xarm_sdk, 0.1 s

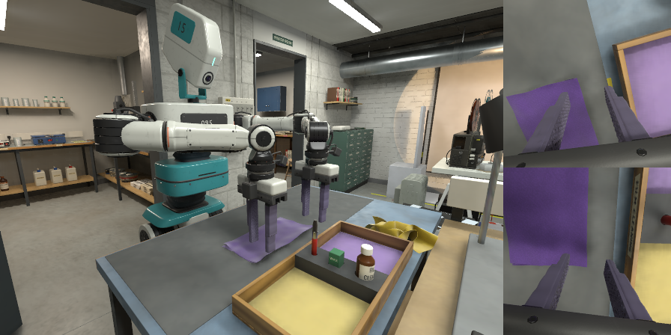R 522 -118 60, 1 1 -100, 99 -13 1, 52. L 533 116 62, 0 0 -100, 99 -13 0, 52. Base. Camera 892 -532 364, -68 70 -20, 72 70 -1
right.set_servo_cartesian([522.4, -118.0, 60.4, 179.4, -0.6, 82.6])
right.set_gripper_position(343)
left.set_servo_cartesian([532.8, 116.1, 62.2, -179.8, -0.1, 82.5])
left.set_gripper_position(346)
base.move(0.0, 0.0, 0.0)

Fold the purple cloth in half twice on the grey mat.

right.set_servo_cartesian([508.2, -112.9, 60.6, 177.6, -1.7, 76.8])
left.set_servo_cartesian([530.2, 109.6, 63.4, -179.9, -0.1, 76.6])
base.move(-0.1, 0.0, 0.0)
